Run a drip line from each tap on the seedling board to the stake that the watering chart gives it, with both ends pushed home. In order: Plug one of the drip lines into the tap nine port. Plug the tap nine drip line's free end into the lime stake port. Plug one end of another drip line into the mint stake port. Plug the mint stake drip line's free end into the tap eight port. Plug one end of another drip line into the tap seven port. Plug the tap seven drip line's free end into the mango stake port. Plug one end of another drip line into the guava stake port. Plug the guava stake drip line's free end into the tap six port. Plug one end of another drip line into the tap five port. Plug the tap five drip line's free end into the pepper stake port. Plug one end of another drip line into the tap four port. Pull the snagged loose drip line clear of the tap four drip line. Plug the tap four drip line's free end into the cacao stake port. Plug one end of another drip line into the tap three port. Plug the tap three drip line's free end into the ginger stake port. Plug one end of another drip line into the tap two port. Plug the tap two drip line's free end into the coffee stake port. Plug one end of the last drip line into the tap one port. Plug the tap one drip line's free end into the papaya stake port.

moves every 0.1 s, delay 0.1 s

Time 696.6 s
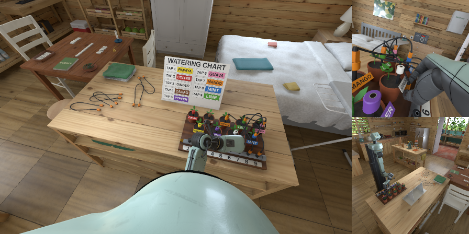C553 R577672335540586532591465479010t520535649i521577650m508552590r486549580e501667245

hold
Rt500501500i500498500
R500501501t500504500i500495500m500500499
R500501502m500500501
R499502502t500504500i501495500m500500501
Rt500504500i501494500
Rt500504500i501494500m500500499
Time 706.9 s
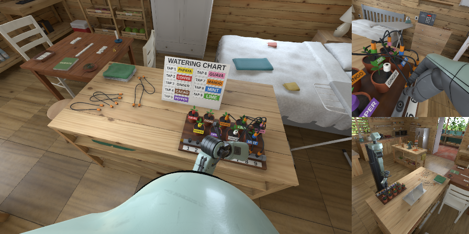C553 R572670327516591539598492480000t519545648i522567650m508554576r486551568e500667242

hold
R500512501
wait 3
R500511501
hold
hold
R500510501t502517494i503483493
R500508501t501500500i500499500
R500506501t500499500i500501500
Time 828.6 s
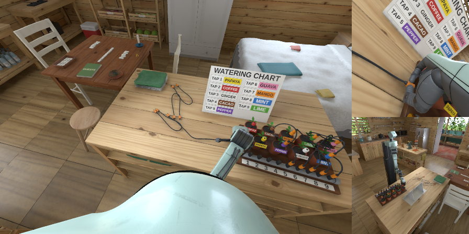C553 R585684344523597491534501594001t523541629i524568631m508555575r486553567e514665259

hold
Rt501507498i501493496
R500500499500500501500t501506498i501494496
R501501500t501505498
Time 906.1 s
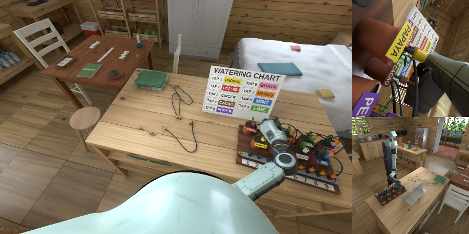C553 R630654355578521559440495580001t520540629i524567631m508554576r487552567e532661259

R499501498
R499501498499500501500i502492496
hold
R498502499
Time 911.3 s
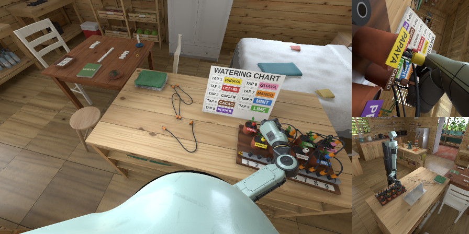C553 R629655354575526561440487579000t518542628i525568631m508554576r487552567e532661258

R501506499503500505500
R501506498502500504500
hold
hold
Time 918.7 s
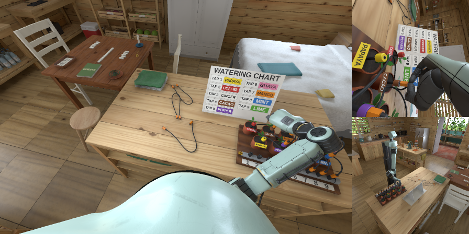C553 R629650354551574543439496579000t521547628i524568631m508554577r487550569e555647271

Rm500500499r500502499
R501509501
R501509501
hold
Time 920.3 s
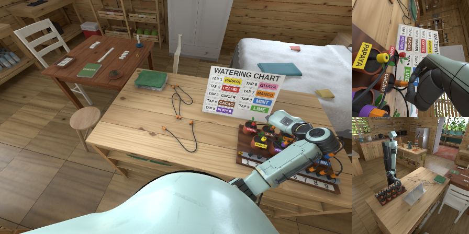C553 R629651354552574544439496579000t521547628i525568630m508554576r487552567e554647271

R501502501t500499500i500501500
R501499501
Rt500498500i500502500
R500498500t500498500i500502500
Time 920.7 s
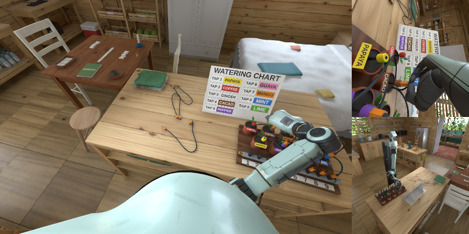C553 R629651354551575543439496579000t521546628i525568630m508554576r487552567e554647271

R499496499t500494500i499505500m500500501r500500501
R498494499t501491500i499508500m500499506r500498505
R496491498t501491501m500498509r500499506
R494488496t501495500m500498509r500499506
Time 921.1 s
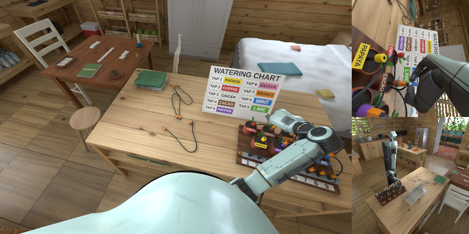C553 R628650353551574543439496579004t521540628i524574630m508553578r487552569e554647271

R492484494i500502501m500500507r500499506
R491483494t500499500m500501505r500498505
R494490496r500498504
hold
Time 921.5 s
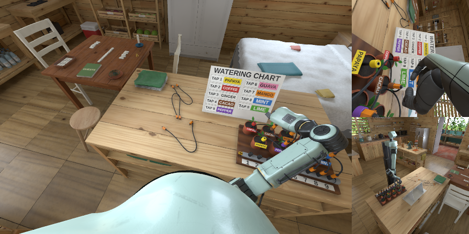C553 R625643351551574543439496579011t522535629i524578631m508552588r487549577e554647271

R500500500
hold
R499499500
R494496499501502501500
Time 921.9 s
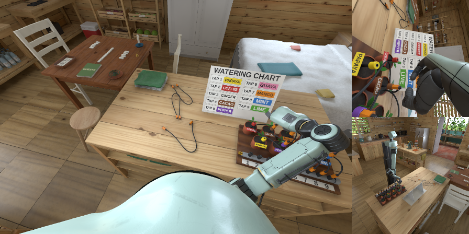C553 R624642351551574543439496579011t522535629i524578631m508553589r487548579e554647271

R487493498501504501500
R479490497502507501500
R472489496503509502500
R463489497503511504500
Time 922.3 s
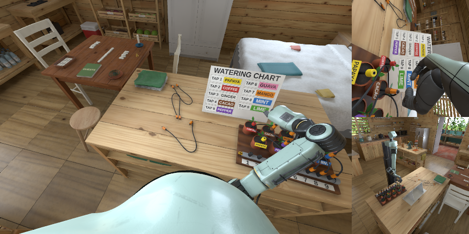C553 R619639350553574541444494583012t522535629i524578631m508553589r487548579e550650270

R457490499503513505500
R454494501503513507500
R453498503503512510500
R454501504503511511500
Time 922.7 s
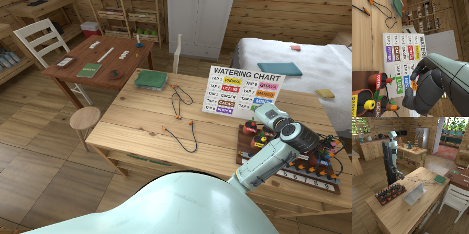C553 R601635349554577535461486591012t522535629i524578631m508553589r487548579e538656268

R455503505503510512500
R455505505503510513500
R454507505503510513500
R454510506503509513500
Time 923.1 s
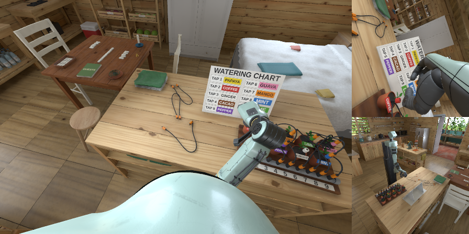C553 R581637351545584530481476595012t522535629i524578631m508553589r487548579e526661267

R455511507502508514500
R457513508501508514500
R458514509500508514500
R458515510500508514500
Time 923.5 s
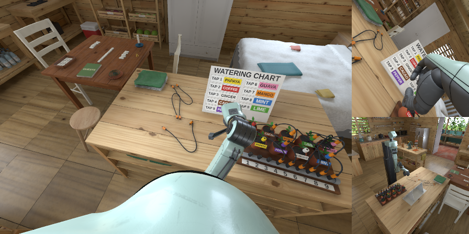C553 R560642354531591527500471596012t522535629i524578631m508553589r487548579e515664263

R458516510500508514500
R459517508500508514500
R459517507499508513500
R459517508499508513500
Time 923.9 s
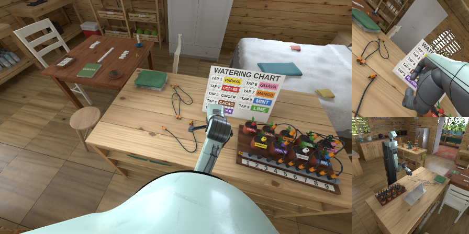C553 R541649358514596524518473595012t522535629i524578631m508553589r487548579e508666260

R458518508499508512500
R458519509499508511500
R458519510499508510500
R458519511498508510500
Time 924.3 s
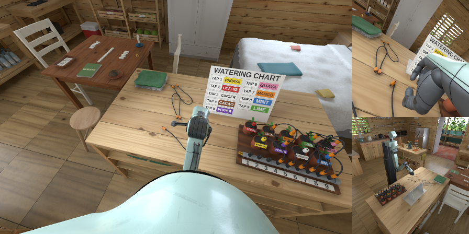C553 R522658361500598521535480591012t522535629i524578631m508553589r487548579e503666257

R458520511498508509500
R458521510498508508500
R459523509498509508500
R461525507498509507500
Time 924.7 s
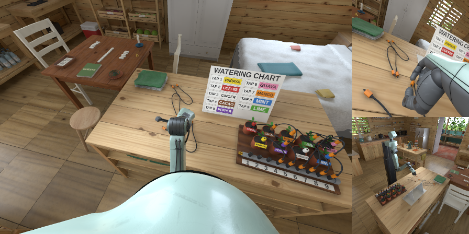C553 R503667366489598519549488586012t522535629i524578631m508553589r487548579e499666257

R463526506498509505500
R469523506498508504500
R475519505499507503500
R481514503499505502500
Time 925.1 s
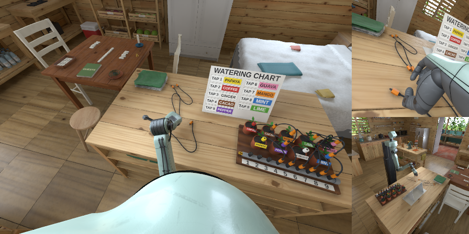C553 R487678369484597518561495579012t522535629i524578631m508553589r487548579e496666258

R487510502499503502500
R493505501
hold
hold
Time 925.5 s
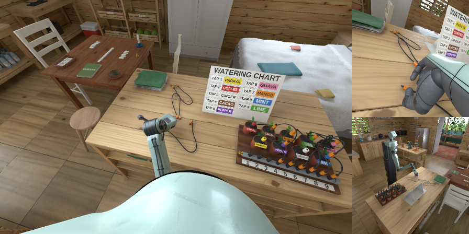C553 R481683370483597518566498575012t522535629i524578631m508553589r487548579e495666259

hold
R501501500
R501503500500501501500
R501505500501501501500
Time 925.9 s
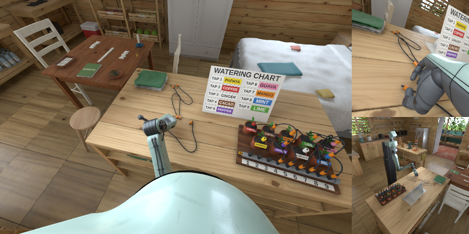C553 R481683370483597518566498575012t522535629i524578631m508553589r487548579e495666259

R501506501501501501500
R501508500501501501500
R501509500501501501500
R501509500501500501500
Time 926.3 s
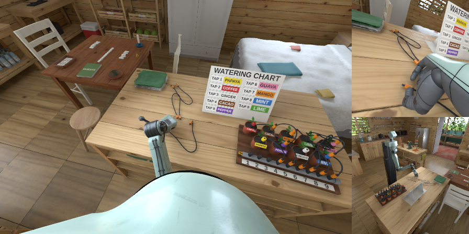C553 R481686370481596519567498574012t522535629i524578631m508553589r487548579e495666258

R501508500
R501505500
R500503500
hold
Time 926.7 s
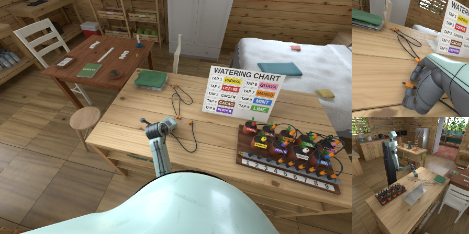C553 R481689370481596520567498574012t522535629i524578631m508553589r487548579e496666256

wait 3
R499501499
hold
R499502500
hold
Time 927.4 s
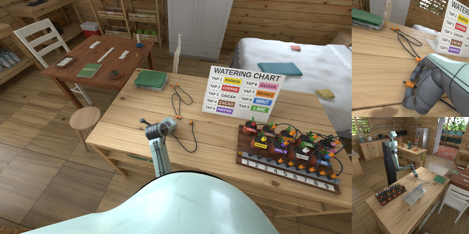C553 R481690370481596520567498574012t522535629i524578631m508553589r487548579e496667255

R500501500
R500501500
R500502500
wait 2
Rt500503500i500496500
Rt500505500i500495500
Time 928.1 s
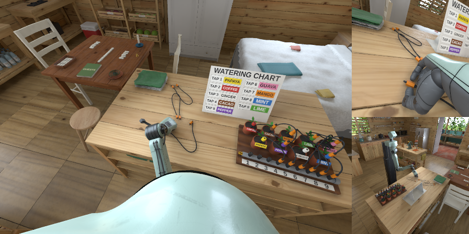C553 R481690370480596520567498574011t522535628i524578631m508553589r487548579e496667255

Ri500495500
Ri501495500
Ri501495500
Ri501495500
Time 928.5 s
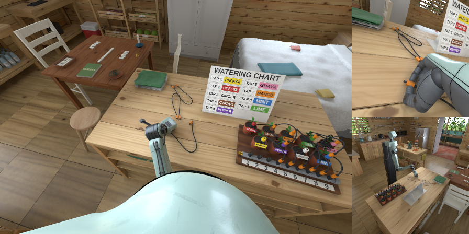C553 R481690370480596520567498574004t522539628i524572631m508553589r487548579e496667255

Rt500498500i500499499
Rt500500499i500498498m500500498r500500499
Rt500503498i500496497m500499496r500500496
hold
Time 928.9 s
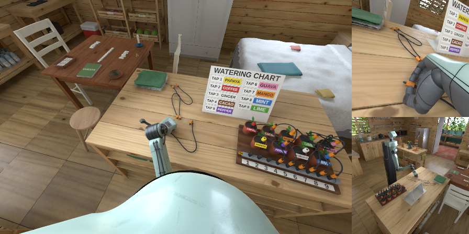C553 R481690370481596520567498574003t522539628i524570630m508553588r487548579e496667255

Rt501505499i501495499m500500496r500500496
Ri501495499m500500496r500500497
R501501500t501505499m500500496r500500497
Rt501506499i501494498m500500496r500501497
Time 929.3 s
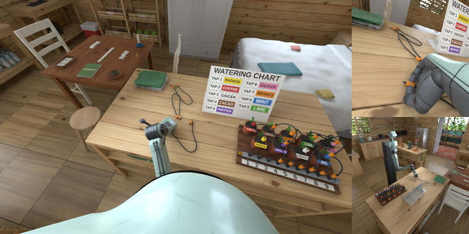C553 R481690370481596520567498574001t523540628i525569630m508552583r487548574e496667255

Rt500505499i500496498m500500496r500501497
Rt500504499m500501497
Rr500501498
hold
R500501500t500503499i501497499m500500501r500501501
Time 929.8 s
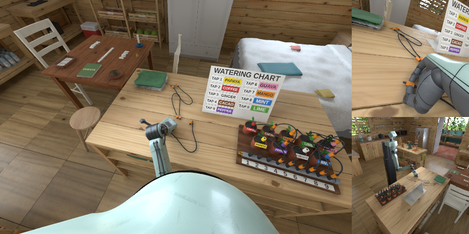C553 R481690370481596520567498574002t523540628i524569631m508553578r487550570e496667255

hold
Rm500500502r500500502
hold
hold
hold
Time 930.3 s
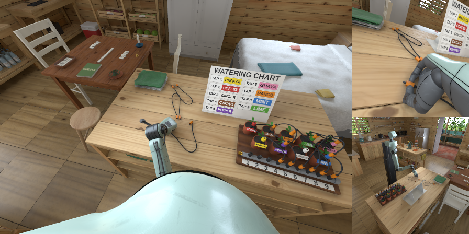C553 R481690370481596520567498574002t523540628i525569631m508553580r487550571e496667255

R500500500m500500502r500499501
R500497500m500500503r500499502
R500494500r500499502
R501492500t500504499i500496498
R500489500t500505499i500496498m500500499
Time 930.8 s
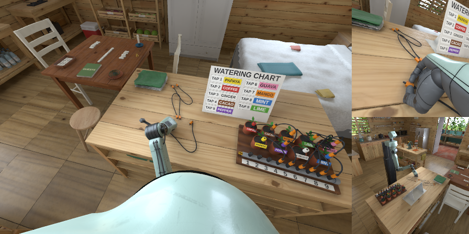C553 R481689370481596520567498574001t523540628i525568631m508553583r487549573e496667256

R500487500i500495498m500500497r500501498
R500492500t501506498i501494498m500500496r500501497
R500497500i501493497m500500496r500501497
Rt501507497r500501497
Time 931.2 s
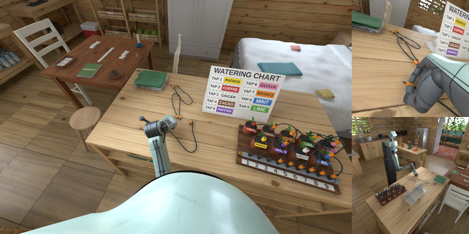C553 R481685370481596520567498574000t523541629i524568631m508553579r487550571e496666257

Rm500501497r500501497
hold
hold
R502497499501499499500i501493496
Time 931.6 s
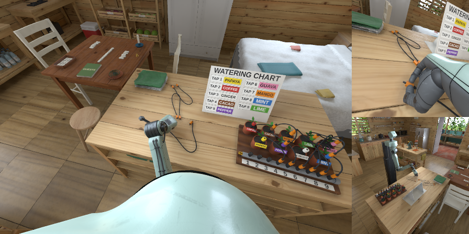C553 R481685370481596520567498574001t523541628i524568631m508554576r487551568e496666257

R505492498502498497500t501508497r500501499
R508487498503497495500i502492496
R511484497504495494500
R514481496505494492500
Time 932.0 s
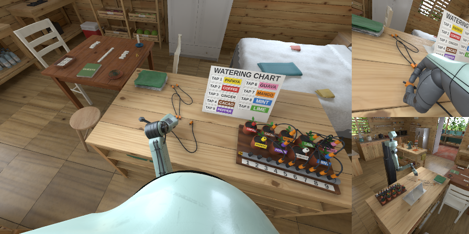C553 R484680369485596523564492577000t523541629i525568631m508554576r487552567e496666256

R517479494505494491500t500508496i501491495
R520479493505494490500t500510495i501490494
R521480492505494488500t501512494i502488493
R522482491504494488500t502513493i503487492
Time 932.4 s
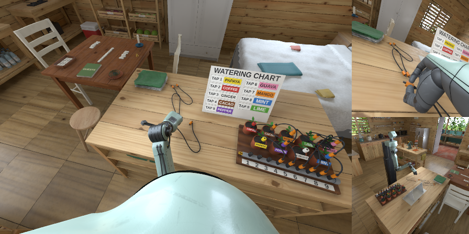C553 R492671367497596529554477581000t522541629i524568631m508554576r487552567e498667251

R524484491503495488500t502514492i503486491
R526486491502496487500t501516492i502484491
R527487492501497486500t501516492i501484490r500500501
R527488492500498486500i501483490
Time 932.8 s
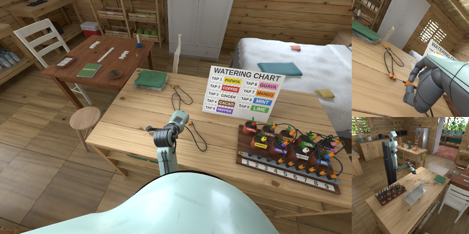C553 R504663363513593533542465584000t523542629i527567632m508554576r487552567e499667245

R526489492500498486500t502517491
R525490492500498486500
R526490492500499486500
R525491492498499487500
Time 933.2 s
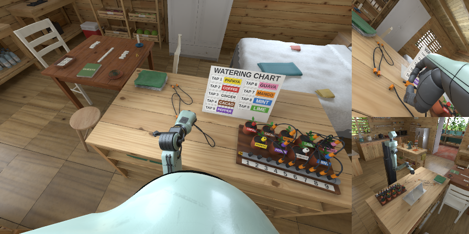C553 R516658359531589534530457585000t522542629i526568632m508554576r487552568e500667241

R525492491497499487500
R525494490497499486500
R524497490497500486500
R523499491495500487500
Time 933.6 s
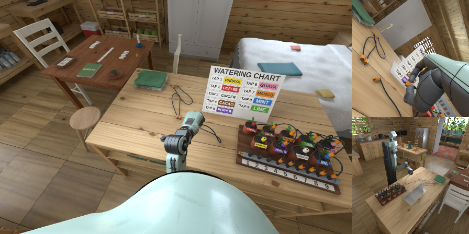C553 R528655355548582531520456587000t522542629i526568632m508554576r487552568e500667237

R523501491494500487500
R523502491494501487500
R523501491494501488500
R524501491494501488500t503512494i501487492m500500499r500500499
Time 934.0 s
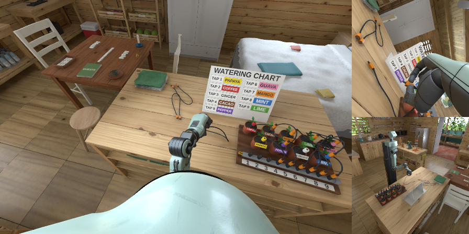C553 R539655351563574523512461591000t522542629i526568632m508554576r487552568e500667234

R523502491493501488500t503510495i501489493
R522503491492501488500t503512494i502487492
R522502491493501488500t502511494i502489493
R523501491493501489500t502512494i502488493
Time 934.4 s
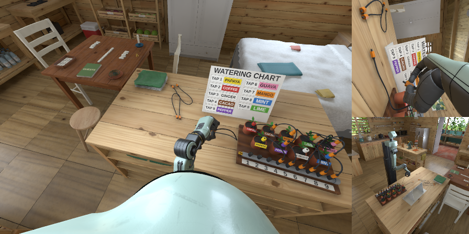C553 R550655346576563515507469595000t523542629i526567632m508554575r487552567e499667232

R524501492492501489500t502514493i502486492
R524502492491501489500t502510495i502490494
R523502492491502489500t501511495i499489493
R523502491492502489500t502510496i499490494
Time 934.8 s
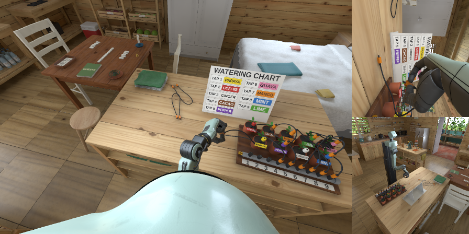C553 R561656342586551506504481598000t523541629i527567632m508554575r487552567e498667231

R523502491491502490500t502508496i500492495
R523502491491502490500t502509496
R523502493491502490500t502510495i501491495
R520502494492501492500t502511494i502490494m500500501
